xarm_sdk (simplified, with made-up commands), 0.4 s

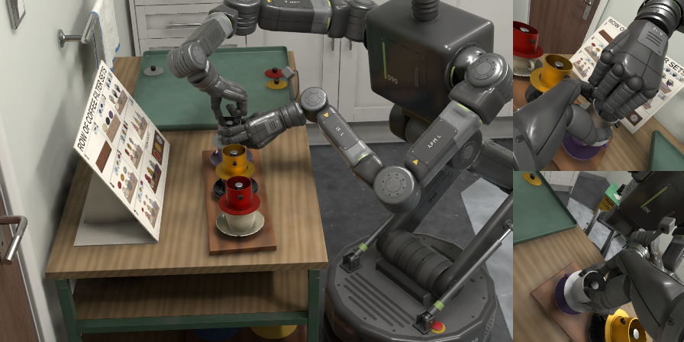R 502 -201 146, 0 0 -100, -99 17 0, 8, tips 15 30 124, 16 63 126, 6 43 74, -10 41 66, -21 39 60. L 504 -199 120, 40 -82 -41, -90 -44 0, 51, tips 15 -12 124, 25 -78 125, 6 -78 125, -10 -43 56, -22 -42 51. Base. Camera 1378 1207 1099, -47 -69 -56, -82 57 -2
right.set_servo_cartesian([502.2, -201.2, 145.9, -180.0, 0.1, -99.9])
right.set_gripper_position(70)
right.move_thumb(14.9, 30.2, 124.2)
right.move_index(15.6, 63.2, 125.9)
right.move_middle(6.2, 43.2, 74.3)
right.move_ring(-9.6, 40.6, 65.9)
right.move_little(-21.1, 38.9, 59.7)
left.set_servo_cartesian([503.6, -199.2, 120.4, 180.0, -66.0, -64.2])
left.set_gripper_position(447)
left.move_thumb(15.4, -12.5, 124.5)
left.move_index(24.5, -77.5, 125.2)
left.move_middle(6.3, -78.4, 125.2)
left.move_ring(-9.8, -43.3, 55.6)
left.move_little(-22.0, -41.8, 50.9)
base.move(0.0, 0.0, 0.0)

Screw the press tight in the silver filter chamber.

right.set_servo_cartesian([503.3, -202.1, 144.5, -179.9, -0.1, -100.0])
right.set_gripper_position(55)
right.move_thumb(14.9, 29.2, 124.2)
right.move_index(15.6, 56.2, 124.9)
right.move_middle(6.2, 43.7, 73.8)
right.move_ring(-9.6, 40.6, 65.2)
right.move_little(-20.9, 38.8, 59.7)
left.set_servo_cartesian([503.8, -199.2, 120.1, 180.1, -66.1, -64.2])
left.set_gripper_position(318)
left.move_thumb(15.7, -42.3, 118.3)
left.move_index(22.8, -63.1, 122.6)
left.move_middle(5.6, -64.7, 121.9)
left.move_ring(-9.9, -43.5, 55.5)
left.move_little(-21.6, -41.8, 50.8)
base.move(0.0, -0.1, 0.0)
